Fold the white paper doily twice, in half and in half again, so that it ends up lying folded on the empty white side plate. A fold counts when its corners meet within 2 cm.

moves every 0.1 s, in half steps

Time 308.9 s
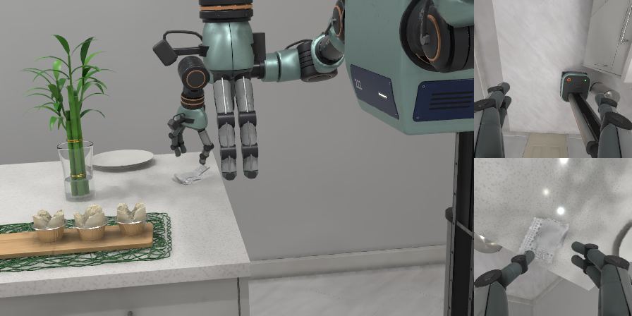C514 R467605671490594532421473554055t500464645i512536647m488536646e551546668 L498545436500600500488500599126t500575645i512426647m488426647e571455426

R513508462531496522500t500503500i500497500m500497500
R517510463530494524500t500503500i500497500m500497500
R524510468527492524500t500502500i500498500m500498500
R527512470524492524500t500505499i500496499m500496499
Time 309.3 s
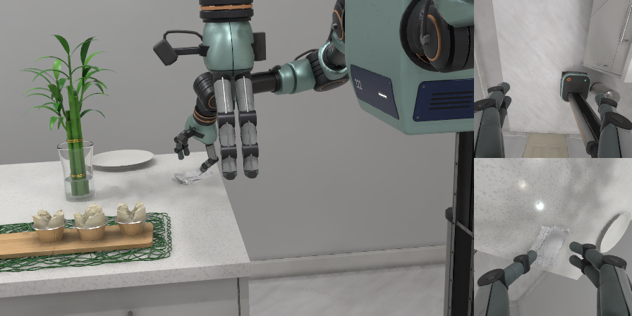C514 R469607664473582550425449542049t500467645i512533647m488533646e558551667 L498545436500600500488500599126t500575645i512426647m488426647e571455426

R530514475524492524500t500501500i500499500m500499500
R534516481524492527500t500503500i500497500m500498500
R537516486523492529500i500497501m500498501
R539512490522492530500t500504500i500495500m500496500
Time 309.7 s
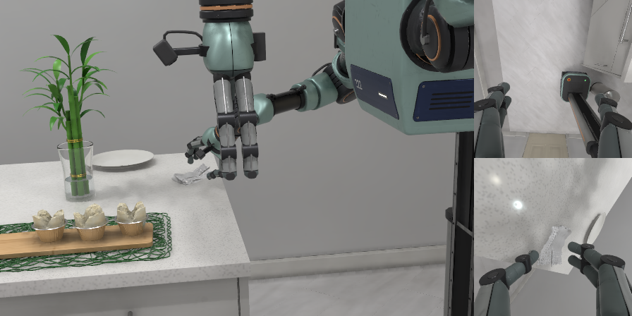C514 R475611659455565561435429528043t500470645i512530647m488531646e570559663 L498545436500600500488500599126t500575645i512426647m488426647e571455426

R539510496520494532500t500504500i500495500m500495500
R538510500518496532500t500504501i500494500m500495500
R540510501518496532500t500504500i500495500m500495500
R542512498519494534500t500504500i500495500m500495500
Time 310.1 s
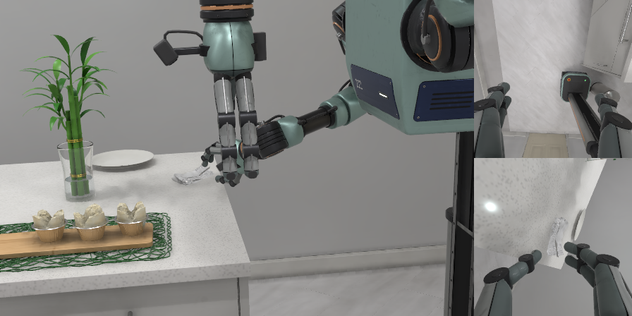C514 R483613659440544567453413514033t500474646i512524647m488525646e586565655 L498545436500600500488500599126t500575645i512426647m488426647e571455426

R549514491520492532500t500505500i500495500m500495500
R551516485519490528500t500501500i500499500m500499500
R536512488513492516500t500503499i500497499m500498499
R512504494t500501500i500499500m500498500
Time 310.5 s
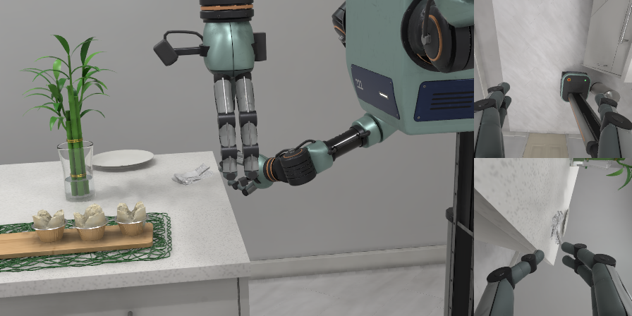C514 R492615656429523567469405501026t500478645i512521647m488522646e601570642 L498545435500600500488500599126t500575645i512426647m488426647e571455426

R500498500502498501500t500503499i500497499
Rt500506499i500496499m500496499
Ri500495499m500496499
Rt500498501i500501501m500501501
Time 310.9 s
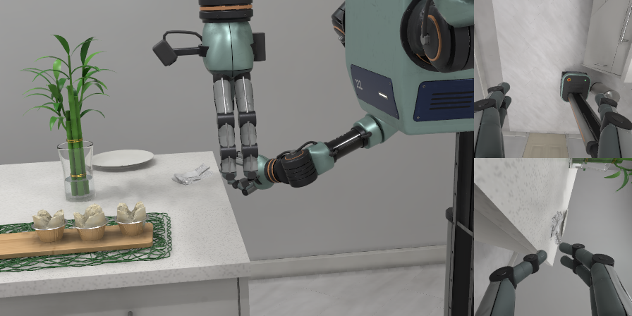C514 R492616656429523566470405500017t500483644i512517646m488518646e602570642 L498545436500600500488500599126t500575645i512426647m488426647e571455426

R503498500t500496501i500503501m500501501
R489492501498500493500t500495501i500505501m500503501
R465484505495500481500
R451480507493500471500t500497500i500503500m500503500
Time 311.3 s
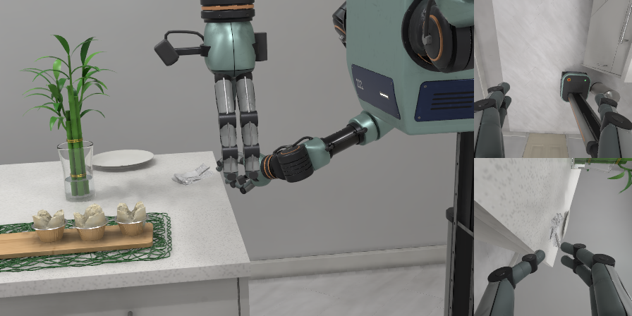C514 R489614657430528566464407501024t500479645i512520647m488520647e597569647 L499545435500600500488500599126t500575645i512426647m488426647e571455426

R452484502491500467500i500502500
R460490499490498464500t500497500i500503500m500503500
R467494496492498465500i500502500
R471494497492498468500t500498500i500502500m500502500
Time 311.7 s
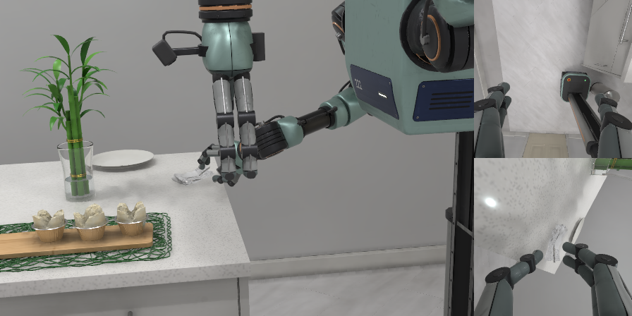C514 R479613657440549563441419507030t500476645i512523647m488523647e583565657 L498545436500600500488500599126t500575645i512426647m488426647e571455426

R472494500491498467500
R470494502491498467500t500498500i500502500m500502500
R471492505490498468500
R471492507490498468500t500498500i500502500m500502500
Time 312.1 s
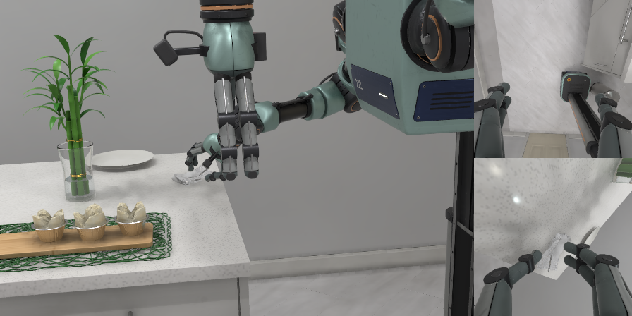C514 R473612657453566558424436511033t500474645i512525647m488525647e570563660 L498545436500600500488500599126t500575645i512426647m488426647e571455426

R471488507488496467500
R470484509484494469500t500498500i500502500m500502500
R470480512483494471500
R470482515483494471500t500498500i500502500m500502500
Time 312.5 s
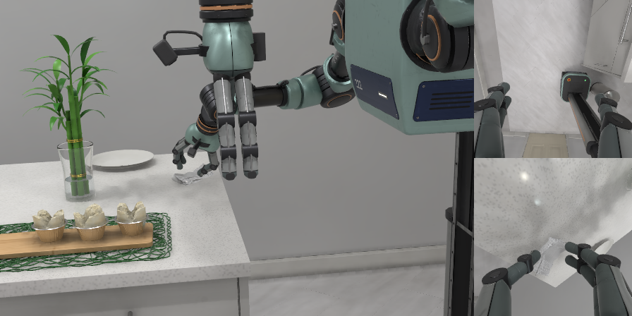C514 R467610659466580550412454513037t500472645i512526647m488526647e559561662 L498545436500600500488500599126t500575645i512426647m488426647e571455426

R471482517481492472500
R472482519479490475500t500498500i500502500m500502500
R474482523478490477500
R477488528478490480500t500498500i500502500m500502500
